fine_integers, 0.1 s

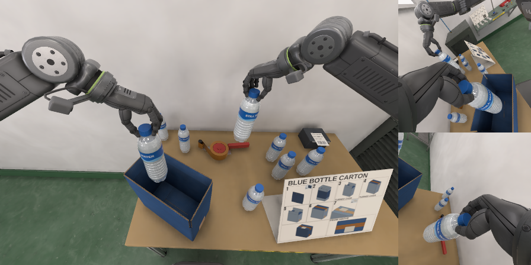R 547 -152 517, 8 1 -100, 66 75 6, 22, tips 13 22 104, 19 56 105, 3 57 105, -10 50 102, -23 53 92. L 396 135 511, -9 -7 -99, -23 97 -4, 22, tips 13 -21 104, 18 -56 105, 3 -56 105, -10 -53 102, -23 -55 92. Base. Head 1 47. Camera 135 2 793, 68 2 -73, 2 -100 0
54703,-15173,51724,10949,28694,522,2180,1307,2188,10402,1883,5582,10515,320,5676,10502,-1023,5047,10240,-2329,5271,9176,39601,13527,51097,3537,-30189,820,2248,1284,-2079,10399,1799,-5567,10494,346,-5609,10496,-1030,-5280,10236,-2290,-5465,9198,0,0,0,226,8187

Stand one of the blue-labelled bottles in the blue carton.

54570,-15277,51906,11046,28578,556,677,1506,4297,9695,1756,4311,10114,385,4690,10103,-1025,5042,10242,-2327,5267,9177,37365,11386,51720,-938,-30215,1583,735,1522,-4109,9785,1699,-4073,9930,400,-4970,10225,-1031,-5277,10238,-2295,-5521,9197,-5,0,0,201,8193
